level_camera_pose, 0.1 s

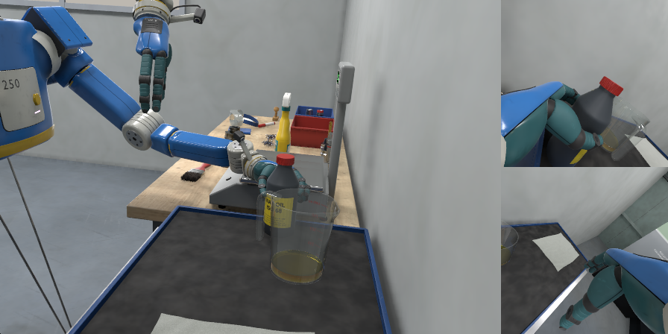R -156 126 760, 0 100 0, 9 0 -100, 96, tips 15 -11 123, 21 104 125, 4 105 125. L 92 341 899, -4 22 -97, -100 6 5, 63, tips 16 -8 124, 21 -86 126, 4 -86 125. Camera 433, 2 30 95, 100 -6 0
R461532440500600500509500400096t500500500i500500500m500500500 L523585475496522403400506505063t500500500i500500500m500500500

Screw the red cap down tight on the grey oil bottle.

Ri500499500m500499500 L523585475496522403400506506063t500502500i500498500m501498500
